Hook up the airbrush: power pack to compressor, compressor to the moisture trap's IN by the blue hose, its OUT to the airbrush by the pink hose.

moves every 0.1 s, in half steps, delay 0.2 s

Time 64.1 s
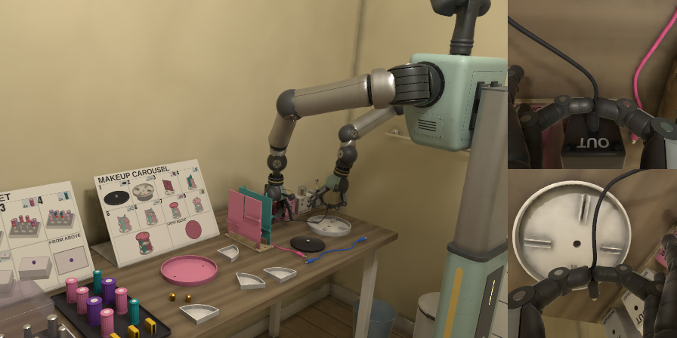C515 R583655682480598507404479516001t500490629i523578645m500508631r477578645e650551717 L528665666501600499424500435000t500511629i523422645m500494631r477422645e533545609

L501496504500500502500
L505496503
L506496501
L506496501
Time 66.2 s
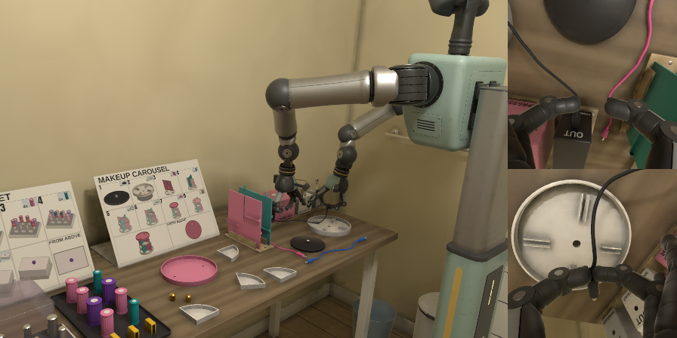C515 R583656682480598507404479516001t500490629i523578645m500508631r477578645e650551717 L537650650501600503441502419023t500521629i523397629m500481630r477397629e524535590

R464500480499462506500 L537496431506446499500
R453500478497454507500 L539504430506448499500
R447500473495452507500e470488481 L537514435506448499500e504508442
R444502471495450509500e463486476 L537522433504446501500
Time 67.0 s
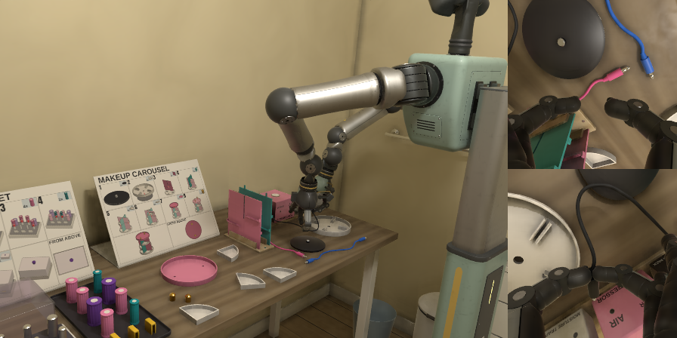C515 R561657671473595487414470458001t500490629i523578645m500508631r477578645e638548708 L553654618496599510522511403023t500521629i523397629m500481630r477397629e524540557

R446516507494464503500 L532522448505450503500
R457518520496474503500 L525518459505454503500
R469516522 L521514468503462504500
R481512518498498502500 L517510479501472504500
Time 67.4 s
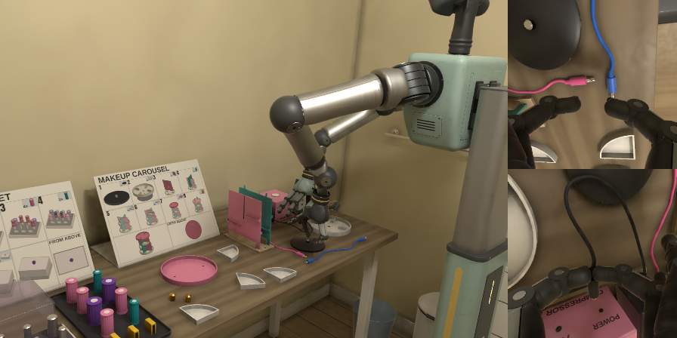C515 R549661672477594476430467437001t500490629i523578645m500508631r477578645e629550695 L559660607489599511556515419023t500521629i523397629m500481630r477397629e527544549

R490508514 L510506488500486502500
R495504509
hold
hold
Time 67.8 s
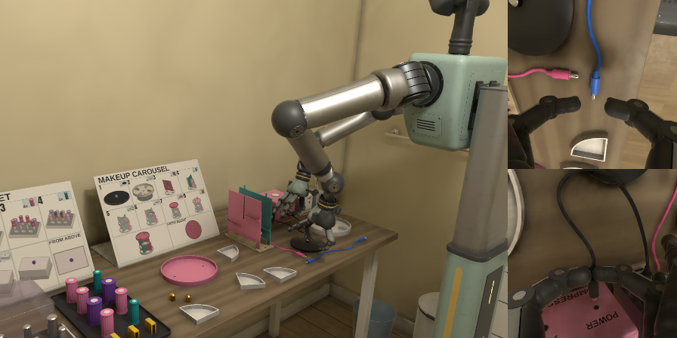C515 R546663675476594475431465436001t500490629i523578645m500508631r477578645e627553690 L561662604486599510566517427023t500521629i523397629m500481630r477397629e528546549

hold
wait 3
L504498501
hold
hold
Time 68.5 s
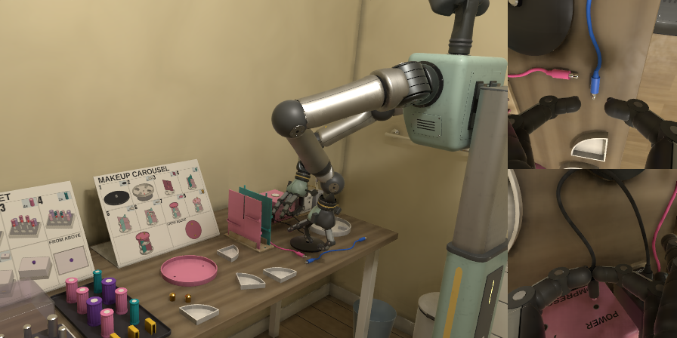C515 R545663675476594475431466437001t500490629i523578645m500508631r477578645e627553690 L560662604486599510566516427023t500521629i523397629m500481630r477397629e528546548

hold
R502498502502498502500 L502498500
R499498504502496502500
R497498505502494502500
R495498505502496502500
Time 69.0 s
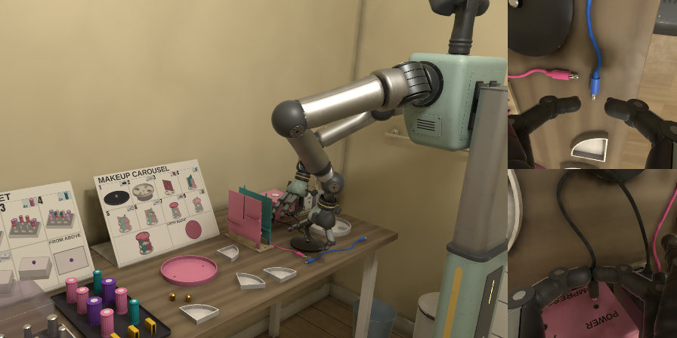C515 R545663675476594476431466436001t500490629i523578645m500508631r477578645e627553690 L561661604486599510566516427023t500521629i523397629m500481630r477397629e528546549

R495496505
R495496507
R497498507
R497498507
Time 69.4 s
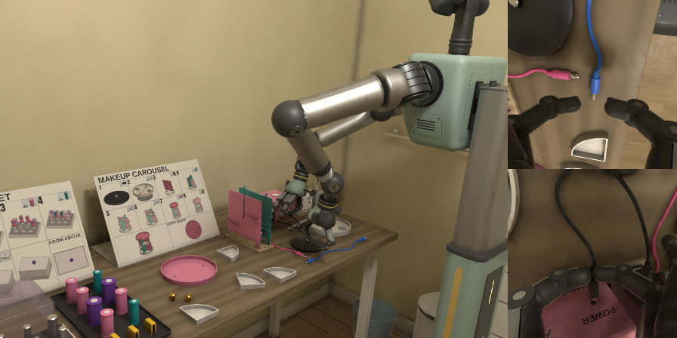C515 R543663677476594476433466434001t500490629i523578645m500508631r477578645e625554686 L561661604486599510566516427023t500521629i523397629m500481630r477397629e528546548

R497498507
R495496507500498502500
R493496509
R492496512503496504500
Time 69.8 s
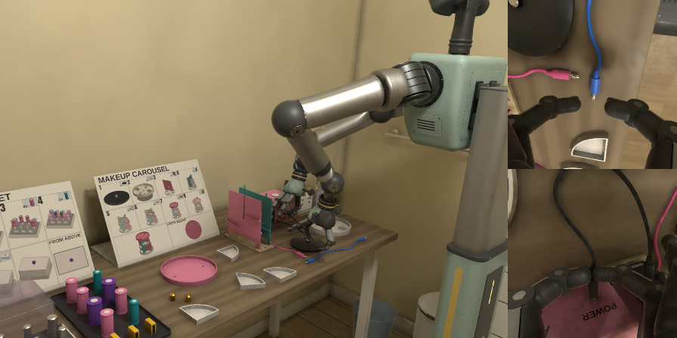C515 R542664678476594476433466434001t500490629i523578645m500508631r477578645e624555683 L561661604486599510566517427023t500521629i523397629m500481630r477397629e528546549

R492494514505492503500
R493494516505492503500e493504483
R492494512e495504485
R492492512e498502488
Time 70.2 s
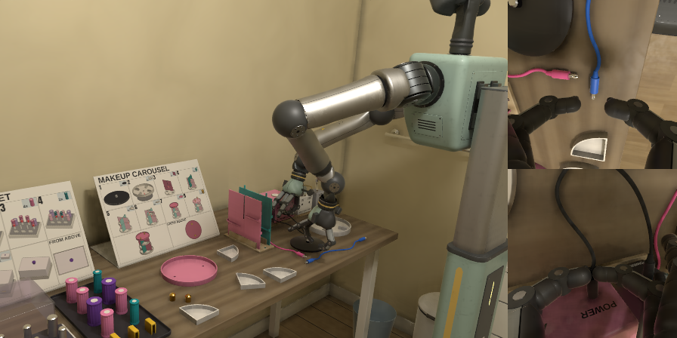C515 R541664679476594476436466431001t500490629i523578645m500508631r477578645e623556680 L561661604486599510566517427023t500521629i523397629m500481630r477397629e528546549

R493492509501498504500
R495494509
R499494504
R502492502
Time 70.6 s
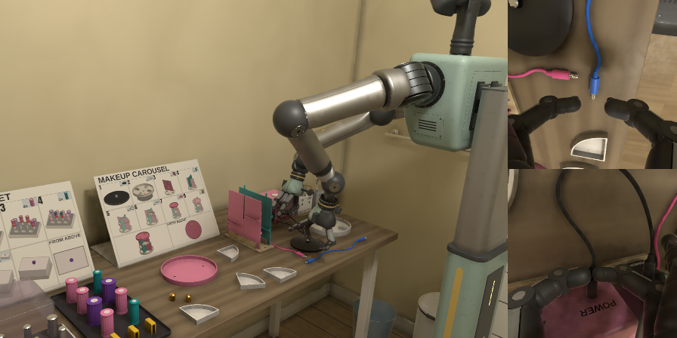C515 R541664679476594476438466430001t500489629i523578645m500508631r477578645e623556680 L561661604486599510566517427023t500521629i523397629m500481630r477397629e528546549

R504494499
R506494497
R507494495
hold
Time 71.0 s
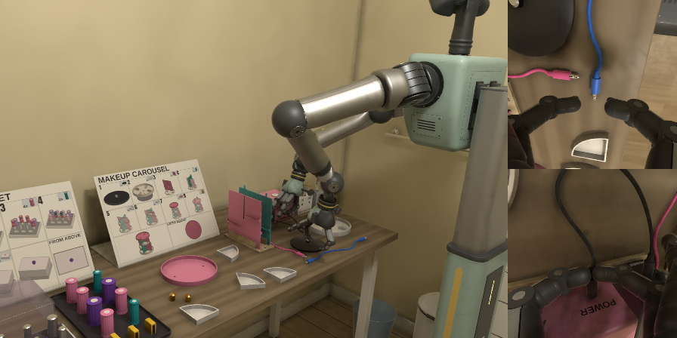C515 R541664679475594476438466430001t500489629i523578645m500508631r477578645e624555683 L560661604487599510566516427023t500521629i523397629m500481630r477397629e528546549

hold
hold
R507496493t500509494i500502499m500486491r500502499
R509496492t500501497i500511494m500496495r500511494
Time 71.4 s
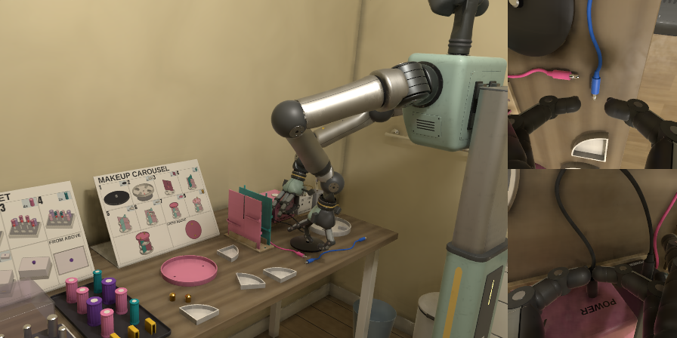C515 R541664679475594476438466430000t500489629i523578645m500507631r477578645e624554685 L560661604487599510566516427023t500521629i523397629m500481630r477397629e528546548

R509498492t500493500i500514492m500507499r500514492
R511496492t500490500i500518488m500512500r500518488
R517480495t500490501i500515489m500512502r500515489
R525464502t500494500m500507501e515476550
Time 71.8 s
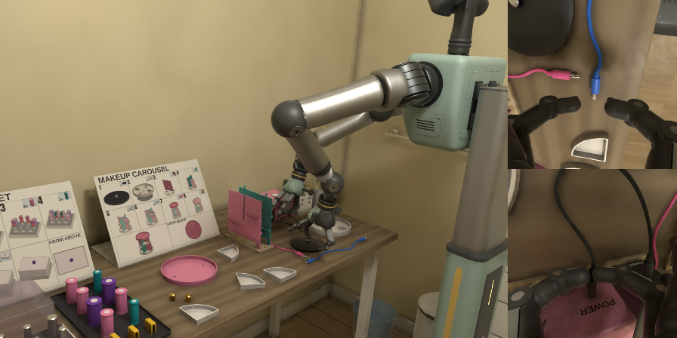C515 R542664678475594476438465429006t500486628i523590639m500510629r477590639e625553686 L560661604487599510566516427023t500521629i523397629m500481630r477397629e528546548

R538452497t500498500e528470568
R551450487500502498500i500502498r500502498
R565454475500512498500
R575462463501524496500
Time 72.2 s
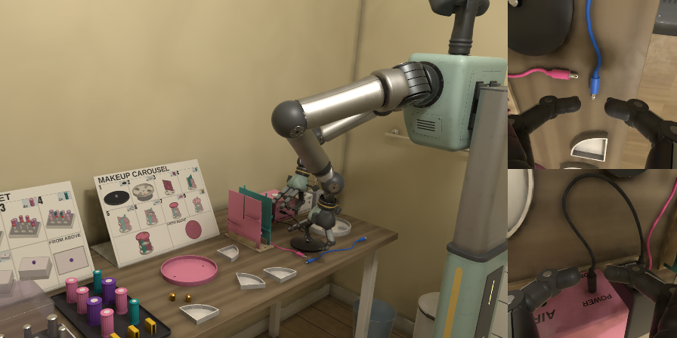C515 R546657677475594476438466429022t500479629i523602630m500519631r477602630e629548697 L561661604486599510566516427023t500521629i523397629m500481630r477397629e528546548

R586472457501538494500
R590482456501548494500e546506541
R592496458499554494500e542516531 L502498500
R591506464499554494500e536526520
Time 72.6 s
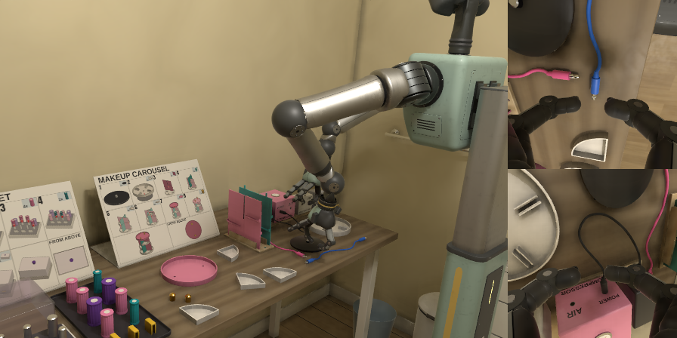C515 R561649671474595482426468441022t500479629i523603629m500519631r477603629e640544711 L561661604486599510566516427023t500521629i523397629m500481630r477397629e528546548

R590518470499552492500e532536511
R587524475499552492500e529540505
R587528475497554494500e529542501
R587528473497554494500
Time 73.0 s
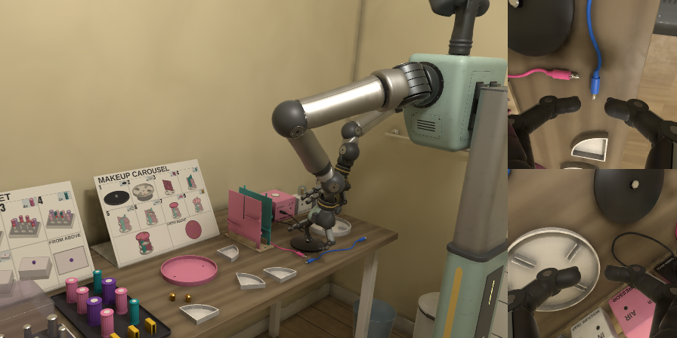C515 R581650663473596492407472475022t500479629i523603629m500519631r477603629e649549716 L561661604486599510566517427023t500521629i523397629m500481630r477397629e528546548

R585526473497552494500
R583524473497552494500
R571522477495552495500
R556520486495548495500e516532487
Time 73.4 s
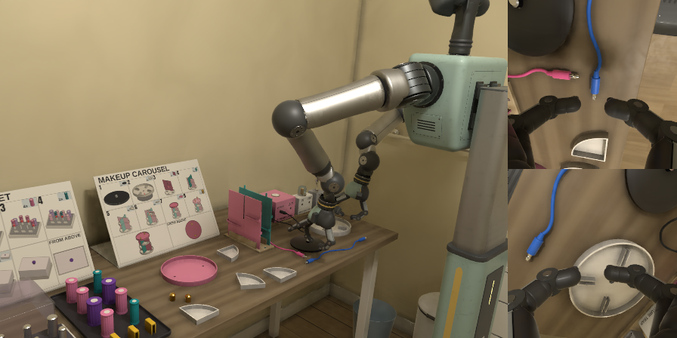C515 R599656658475597501404476515022t500479629i523603629m500519631r477603629e656559716 L561661604486599510566516427023t500521629i523397629m500481630r477397629e528546548

R541516491497538496500e508522490
R529510493498528498500
R518504497
R506500499500504500500
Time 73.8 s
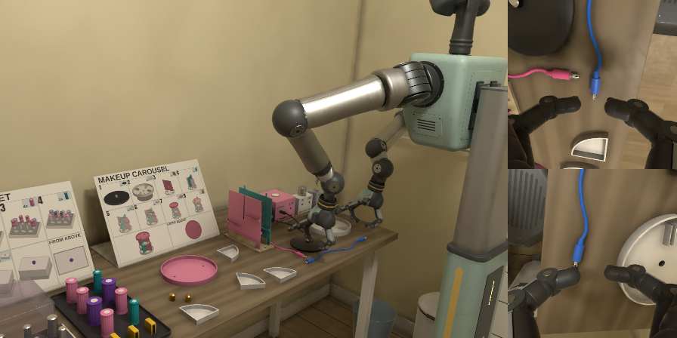C515 R612661654480598505414479547022t500479629i523603629m500519631r477603629e660567714 L561661604486599510566517427023t500521629i523397629m500481630r477397629e528546548

hold
hold
R497510496502506498500 L503510504
R493522495504512497500 L503524506500502500500
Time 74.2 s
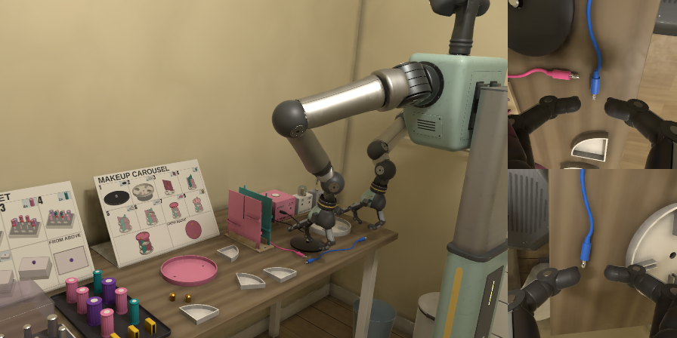C515 R613661654480598506418480553022t500479629i523603629m500519631r477603629e661568713 L561661604486599510566516427023t500521629i523397629m500481630r477397629e528546548

R488532492506518497500 L504534510500504498500e499516527
R486538490506522497500 L502540510498506498500
R488536492505524495500e492542455 L501538508498506500500
R493532493505522495500e511554456 L503534506498506500500
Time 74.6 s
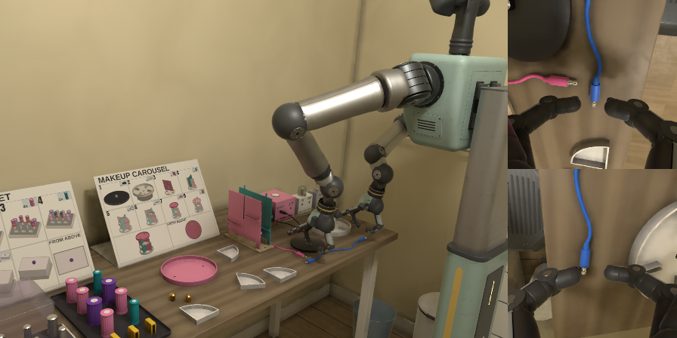C515 R612666653483598510422480559022t500479629i523603629m500519631r477603629e658572709 L561666606487599510565516426023t500521629i523397629m500481630r477397629e528549551

R499528494506518497500e515548461 L503530504500504498500
R504524497504514497500e511532472 L502522502500502498500
R502516500e505514485 L502512500500502500500
R502510500 L502508498
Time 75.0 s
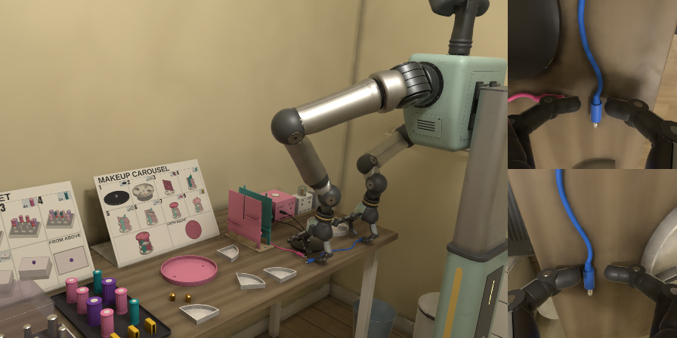C515 R610673652488598516432481570022t500479629i523603629m500519631r477603629e658582699 L561674607488599509562514423023t500521629i523397629m500481630r477397629e528553556

hold
R502500500
Lt500500501
hold
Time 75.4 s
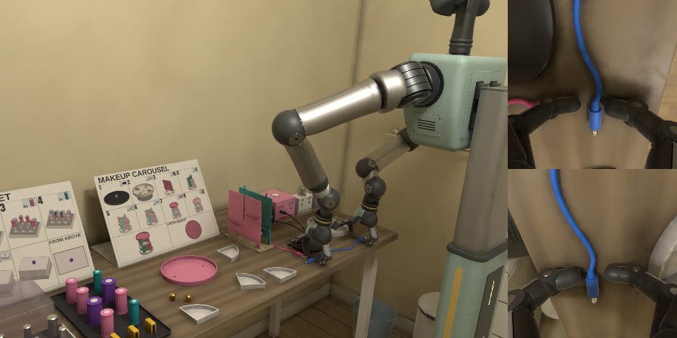C515 R610676652490598517434481572022t500479629i523603629m500519631r477603629e659583697 L561676607489599509562514422022t500521628i523397629m500481630r477397629e528554557

Rt500502500m500498500 Lt500499501m500501500
Rt500505500m500495500 L502500500t500496501m500505501
R502502502e510508496 L504500499m500505500
Rm500495500e510510496 Lt500496500m500505500
Rt500503500m500495500 L502500500m500505500
Rt500503500m500495500 Lt500497500m500505500
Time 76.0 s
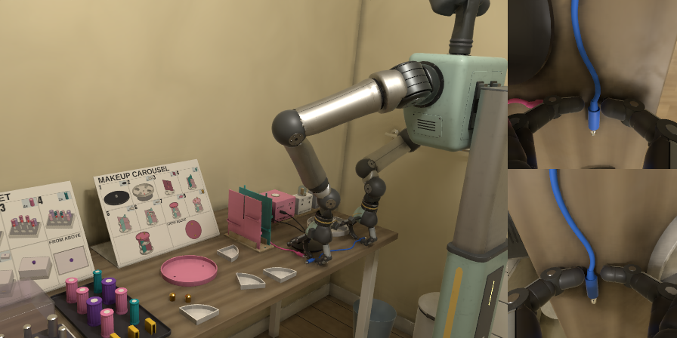C515 R610676652490598517434481572014t500483629i523603629m500515631r477603629e660584697 L561676607489599509562514422015t500517629i523397629m500485631r477397629e528554557

Rt500503500m500495500 Lm500505500
Rt500504500m500495500 Lt500497501m500505500
Rt500504500m500495500 Lt500496501m500505500
R502496500t500499500m500499499 L502496500t500501500m500501499
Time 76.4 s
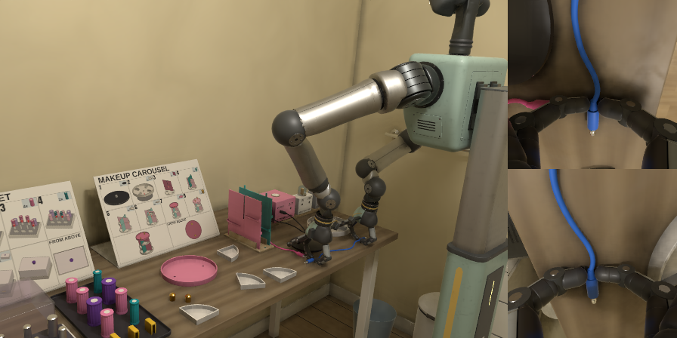C515 R610676652490598517434481572005t500486629i523603629m500509631r477603629e660585697 L561677607489599509562514423005t500514629i523397629m500491631r477397629e528554557

R502494500t500504498i500497502m500493496r500497502 L502494500t500496498i500502501m500508496r500502501
R502488500t500508495i500494505m500487491r500494505 L502488500t500492495i500505504m500514491r500505504
R502480500t500510494i500494505m500484490r500494505 L502480500t500489494i500506505m500517489r500506505
R502474500500492502500i500494505r500494505 L504472497500508500500i500506505r500506505
